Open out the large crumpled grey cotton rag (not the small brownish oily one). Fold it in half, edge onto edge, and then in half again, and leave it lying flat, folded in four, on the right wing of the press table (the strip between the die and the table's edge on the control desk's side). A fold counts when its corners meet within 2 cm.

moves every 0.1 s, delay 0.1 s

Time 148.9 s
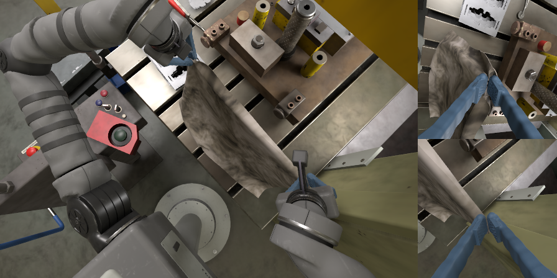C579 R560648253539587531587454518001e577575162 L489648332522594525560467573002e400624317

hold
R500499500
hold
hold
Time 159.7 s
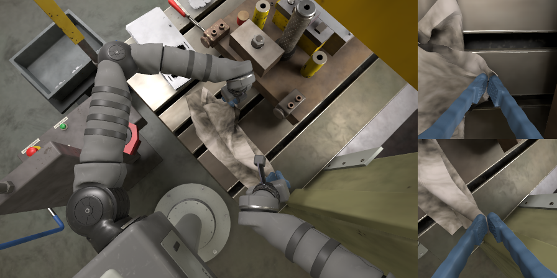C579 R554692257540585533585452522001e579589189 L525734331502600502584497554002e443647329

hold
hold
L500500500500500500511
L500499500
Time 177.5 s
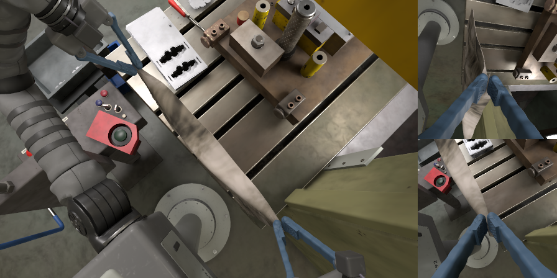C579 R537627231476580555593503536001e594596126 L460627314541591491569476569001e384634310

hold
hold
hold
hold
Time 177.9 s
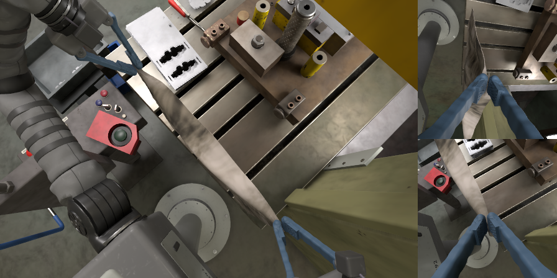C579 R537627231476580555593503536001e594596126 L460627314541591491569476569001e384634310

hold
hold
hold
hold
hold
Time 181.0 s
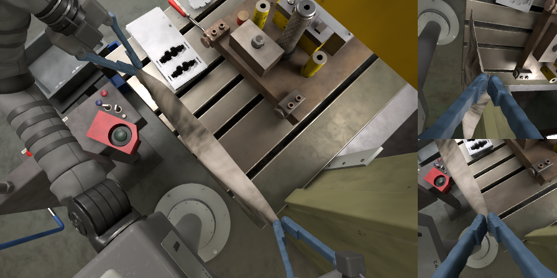C579 R537627231476580555593503536001e594596126 L460627314541591491569476569001e384634310

hold
hold
hold
hold
hold
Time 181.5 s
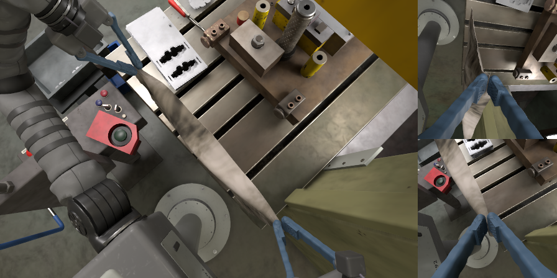C579 R537627231476580555593503536001e594596126 L460627314541591491569476569001e384634310

hold
hold
hold
hold
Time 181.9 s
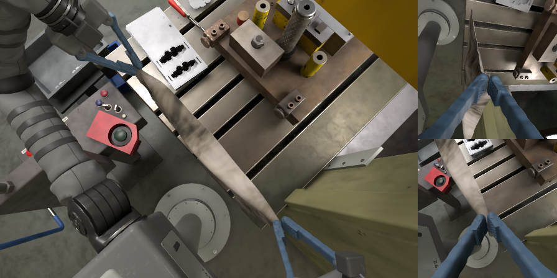C579 R537627231476580555593503536001e594596126 L460627314541591491569476569001e384634310

hold
hold
hold
hold
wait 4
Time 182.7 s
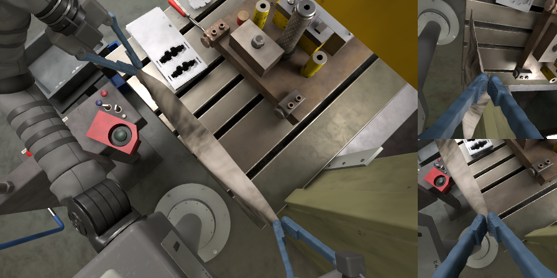C579 R537627231476580555593503536001e594596126 L460627314541591491569476569001e384634310

hold
hold
hold
hold
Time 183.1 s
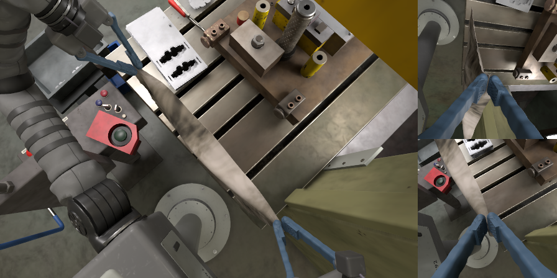C579 R537627231476580555593503536001e594596126 L460627314541591491569476569001e384634310

hold
hold
hold
hold
hold
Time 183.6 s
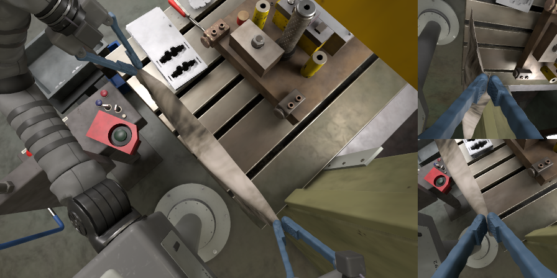C579 R537627231476580555593503536001e594596126 L460627314541591491569476569001e384634310

hold
hold
hold
hold
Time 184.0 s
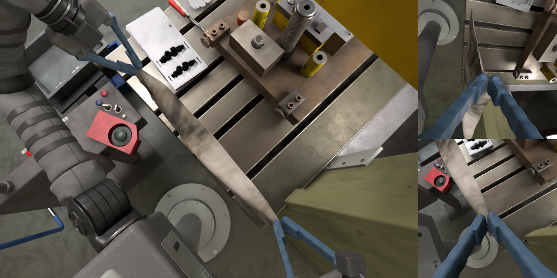C579 R537627231476580555593503536001e594596126 L460627314541591491569476569001e384634310

hold
hold
hold
hold
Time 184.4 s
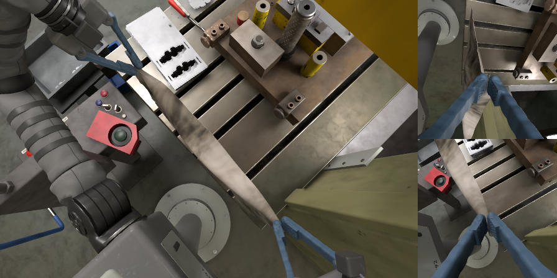C579 R537627231476580555593503536001e594596126 L460627314541591491569476569001e384634310

hold
hold
hold
R504509504500501498500 L503510504502500501500
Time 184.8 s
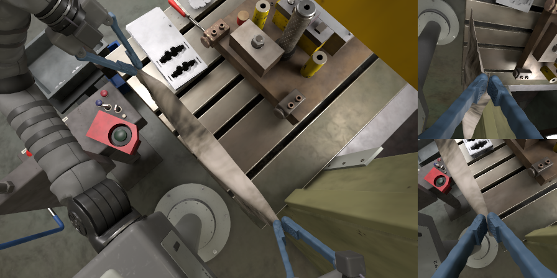C579 R537627231476580555593503536001e594596126 L460627314541591491569476569001e384634310

R508519507499503495500 L507519509505499502500
R513527512498504493500 L511527515507499503500
R517530516497504490500e499492516 L515529519508498503500
R523530522495506486500e493482525 L520529524511498504500
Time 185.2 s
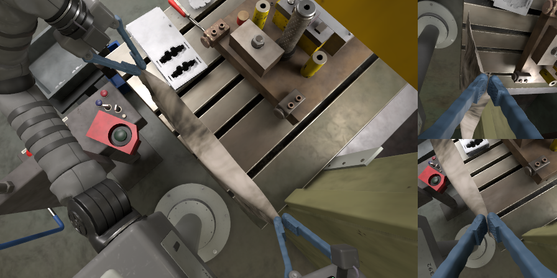C579 R539632233480581555594500534001e594596127 L462632316539592495569475568001e383635310

R528529527493509480500 L526529529513497505500
R532529532491511476500 L530529534516497506500
R535528534490512474500 L533529536516497506500
R535529534490512474500e470464558 L533530536514498505500e514491508
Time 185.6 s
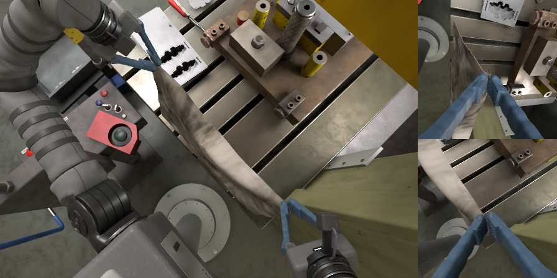C579 R546641240499587550595486528001e591589137 L469641324534594507568470567001e385635311

R533530532491511475500e469469559 L532531533510498503500
R530532530492510477500e467474559 L530532531508499502500
R529533529492510478500 L529533529506499501500
R528534527492510478500 L527534527506499500500
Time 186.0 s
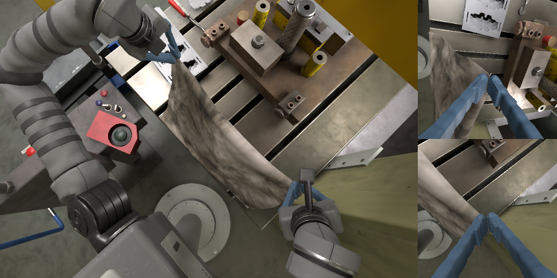C579 R557650250527588538591464520001e583580155 L479650335528594519569466564001e390632314

R526535526492510478500 L526535526505499500500
R525535525494509481500 L524535525
R524535525496507484500 L524535525
R524535524498505487500 L523536524
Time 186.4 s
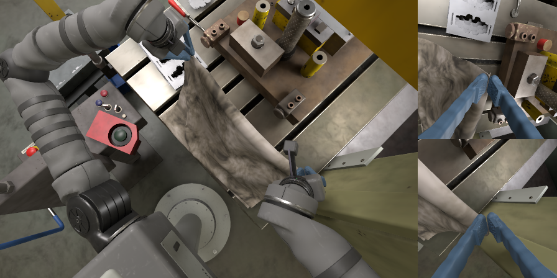C579 R565661259549583526583446515001e573576175 L488661343527593524568463563001e394633316

R523536522498504488500 L522536523
R519536519498504489500 L519537521
R516537516498504489500 L516537517
R512540512500503490500 L512539513498500502500
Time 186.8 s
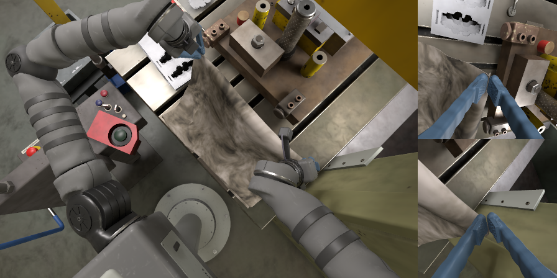C579 R572672266561576521576436512001e568580190 L495672350527593525568463563001e398634318

R508539508502501490500 L508539509496500505500
R505530504 L505530505496500505500
hold
hold
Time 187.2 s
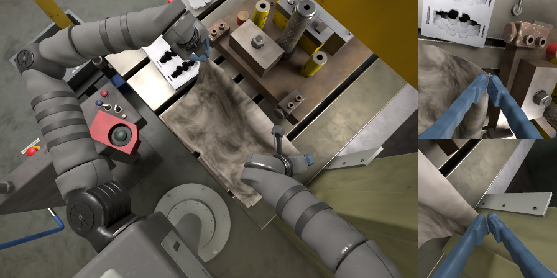C579 R575684269569570519569428510001e564586201 L498684354524595522570468564001e402636321

hold
R500501500
hold
hold
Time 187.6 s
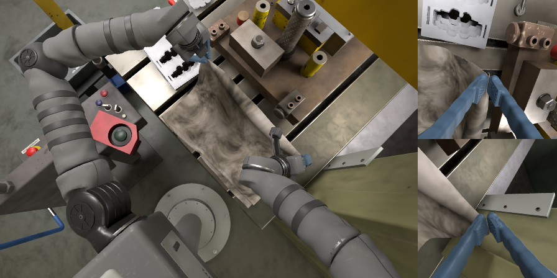C579 R576686269570569520568427510001e564586202 L498686354523595521570469564001e403636321

hold
hold
hold
hold
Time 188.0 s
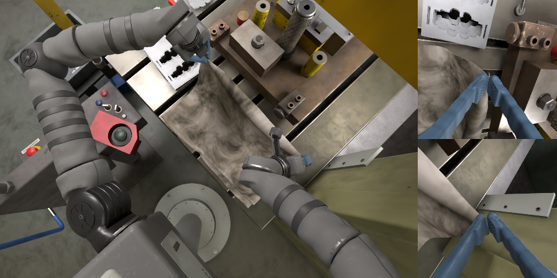C579 R576686269570569520568428510001e564586202 L498686354523595521570469564001e403636321

hold
hold
hold
hold
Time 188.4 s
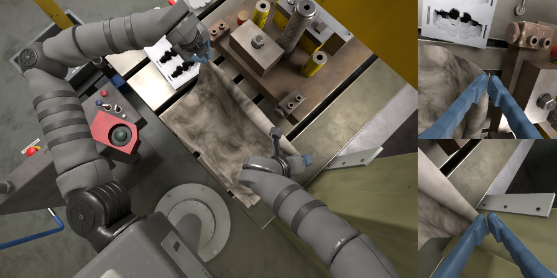C579 R576686269570569520568428510001e564586202 L498685354523595521570469564001e403636321

hold
hold
hold
hold
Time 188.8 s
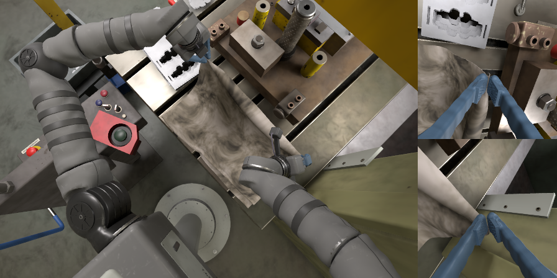C579 R576686269570569520568428510001e564586202 L498685354523595521570469564001e403636321

hold
hold
hold
hold
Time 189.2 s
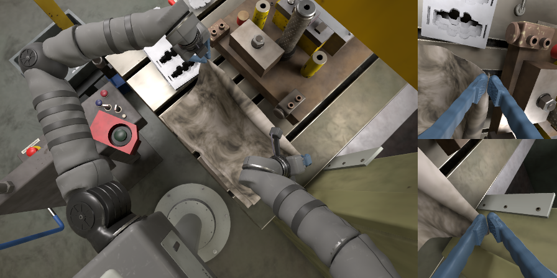C579 R576686269570569520568428510001e564586202 L498686354523595521570469564001e403636321

hold
hold
hold
hold
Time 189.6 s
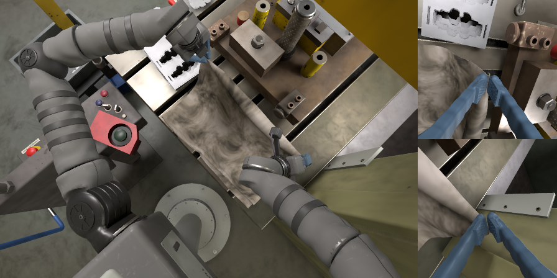C579 R576686269570569520568428510001e564586202 L498686354523595521570469564001e403636321

hold
hold
hold
hold
hold
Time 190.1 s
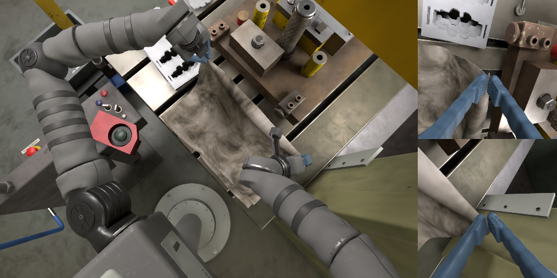C579 R576686269570569520568428510001e564586202 L498686354523595521570469564001e403636321

hold
hold
hold
hold
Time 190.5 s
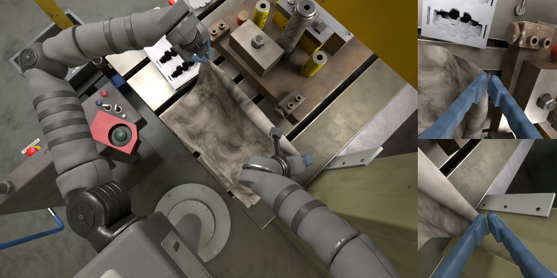C579 R576686269570569520568428510001e564586202 L498686354523595521570469564001e403636321

hold
hold
hold
hold
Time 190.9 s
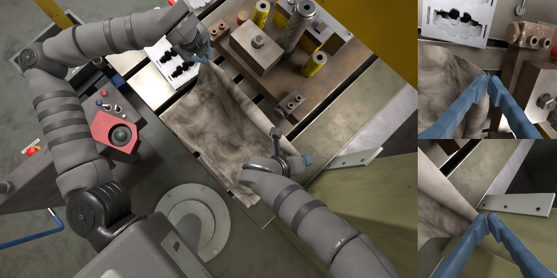C579 R576686269570569520568428510001e564586202 L498685354523595521570469564001e403636321

hold
hold
hold
hold
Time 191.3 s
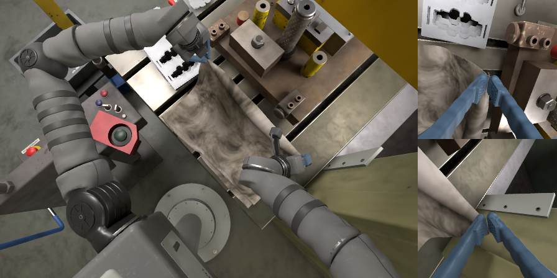C579 R576686269570569520568428510001e564586202 L498685354523595521570469564001e403636321

hold
hold
hold
R499486500500500501500 L500488500500500499500
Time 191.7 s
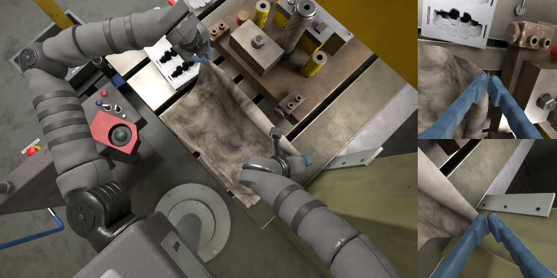C579 R576686269570569520568428510001e564586202 L498686354523595521570469564001e403636321

R499472499499500502500 L500476499501500498500
R499459499499500503500 L499466499502500497500
R499455498498500503500e498479474 L499462498503500497500e497488497
R499454499498501504500 L499461499503500497500
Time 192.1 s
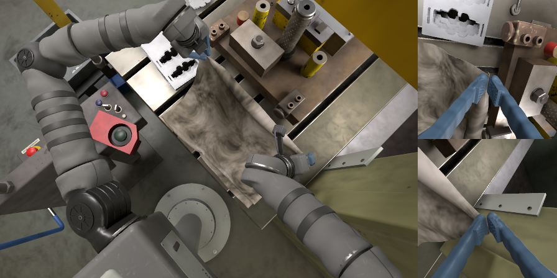C579 R575678269569570520570429510001e564583198 L498679353525594522569466564001e402635321

R498455499498501504500 L499463499503500497500
R499467499 L500472499
R499481499
hold
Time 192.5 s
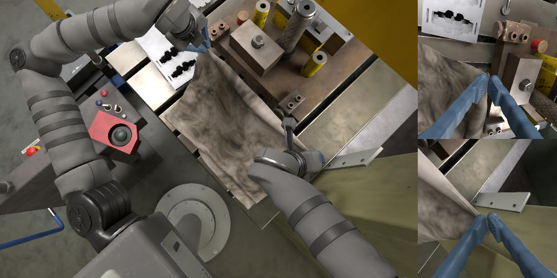C579 R575665268566573518572432511001e564578191 L498668353528593525568463563001e401631320

hold
hold
hold
hold
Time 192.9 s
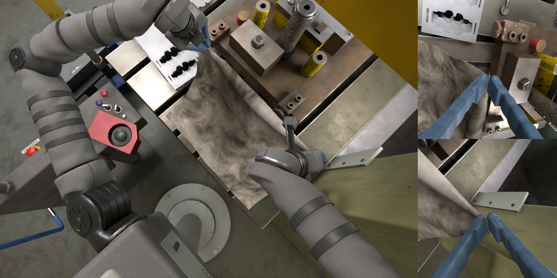C579 R575664268566573518573432511001e564577190 L498667353528593525568462563001e402631320

hold
hold
hold
hold
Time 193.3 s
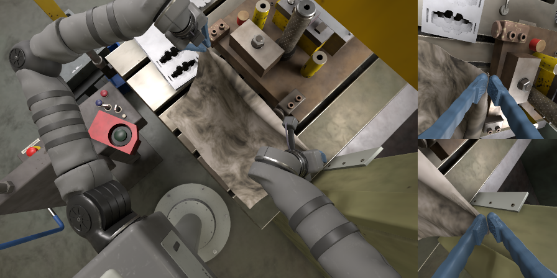C579 R575664268566573518573432511001e564577190 L498667353528593525568462563001e402631320

hold
hold
hold
hold
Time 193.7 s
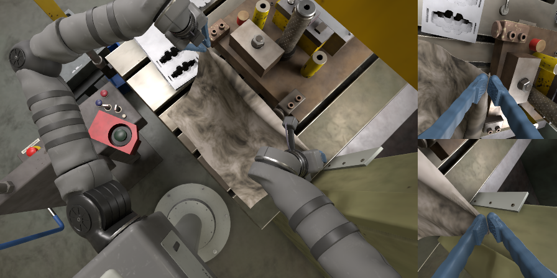C579 R575664268566573518573432511001e564577190 L498667353528593525568462563001e402631320

hold
hold
hold
hold
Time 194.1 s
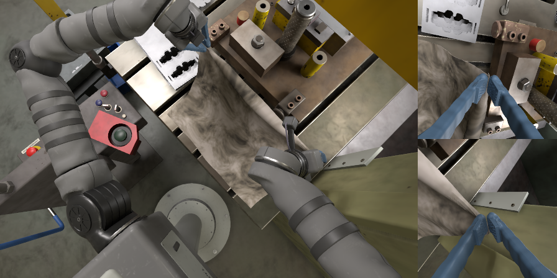C579 R575664268566573518573432511001e564577190 L498667353528593525568462563001e402631320

hold
hold
hold
hold
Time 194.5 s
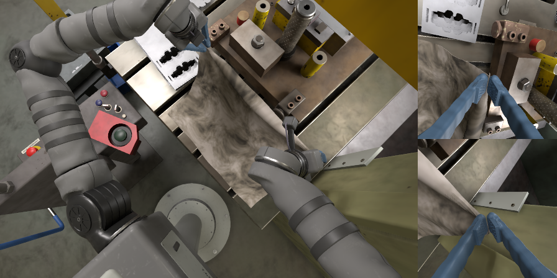C579 R575664268566573518573432511001e564577190 L498667353528593525568462563001e402631320

hold
hold
hold
hold
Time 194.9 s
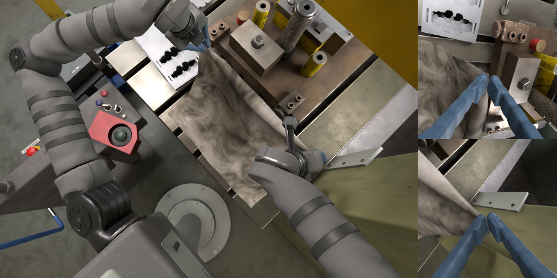C579 R575664268566573518573432511001e564577190 L498667353528593525568462563001e402631320

hold
hold
hold
hold
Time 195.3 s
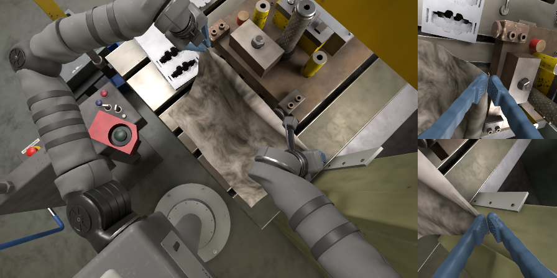C579 R575664268566573518573432511001e564577190 L498667353528593525568462563001e402631320

hold
hold
hold
hold
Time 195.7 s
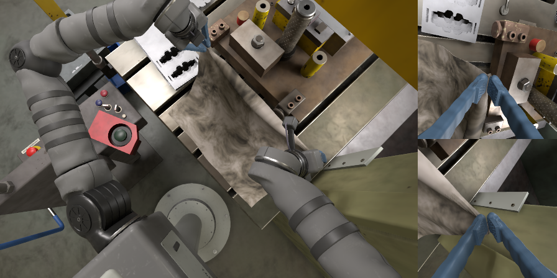C579 R575664268566573518573432511001e564577190 L498667353528593525568462563001e402631320

hold
hold
hold
hold
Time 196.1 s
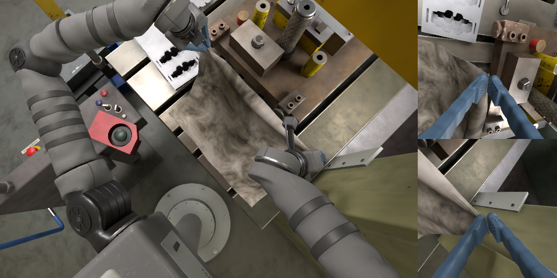C579 R575664268566573518572432511001e564577190 L498667353528593525568462563001e402631320

hold
hold
hold
hold
hold
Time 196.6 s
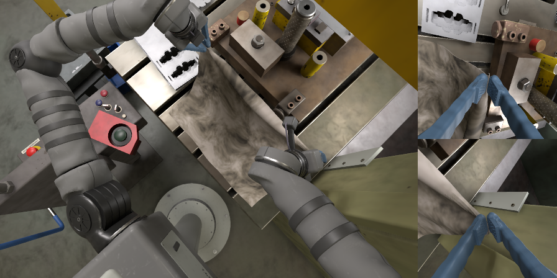C579 R575664268566573518573432511001e564577190 L498667353528593525568462563001e402631320

hold
hold
hold
R500525500501500499500 L502521502499500502500
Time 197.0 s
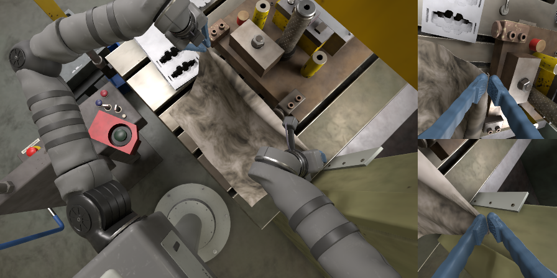C579 R575664268566573518573432511001e564577190 L498667353528593525568462563001e402631320

R500548500503500498500 L503541504497500504500
R500566500505500497500 L503556505495500505500
R500565500506500496500 L503556504495500505500
R498554499507500496500 L501547502495500505500
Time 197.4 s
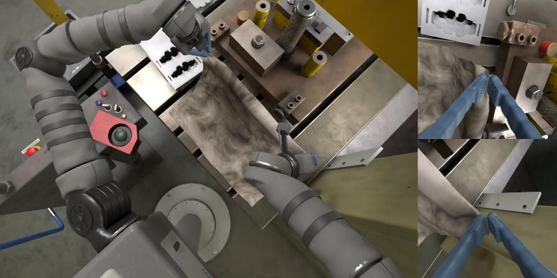C579 R575678268568571519571430509001e564581195 L499679354524595522570467564001e403633321

R496542497507499498500 L499537500495500505500
R491528492506498504500 L493526494494500507500
R485517485505497511500 L486517486492500508500
R477511477504496517500 L478510478491500510500
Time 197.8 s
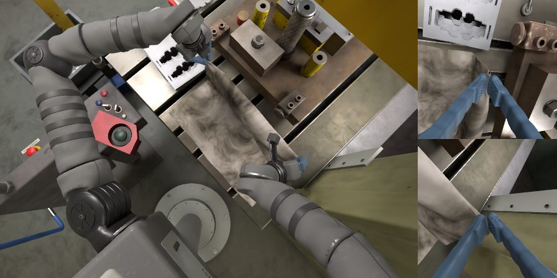C579 R573690267568569525570429505001e564587203 L498690354518597517571475565001e405635322

R472508473503495521500 L472508472490500511500
R470509471502494524500 L470509471490500511500
R471510473502492526500 L471511471490500510500
R473514474501491528500 L473514473490500510500
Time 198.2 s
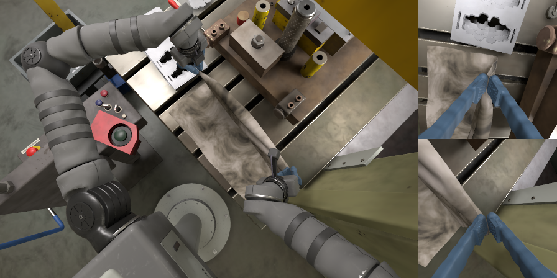C579 R565693259550581531584446506001e574587193 L490693346508599507573489567001e404635321

R475517476501490529500 L475517474490500510500
R476520476501490530500 L476520475491500510500
R477522477502490529500 L477523476491500510500
R477525477502489526500 L477527476493500508500e495504498
